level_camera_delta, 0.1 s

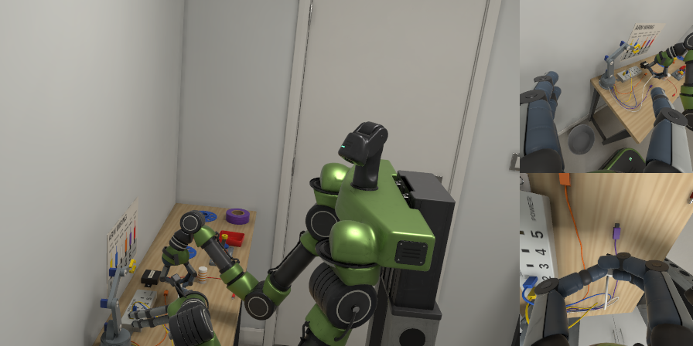R -186 955 1667, 18 98 -4, 96 -17 22, 0, tips 0 -7 127, 12 -1 126, -12 14 131. L -177 731 1183, -63 39 67, 67 -14 72, 126, tips 0 75 145, 12 -74 147, -12 -74 147. Base. Camera 1046, 3 30 95, 100 -9 0

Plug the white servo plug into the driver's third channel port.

R439498492458495505500t500514491i500494496m500479487 L500500500 B500500500
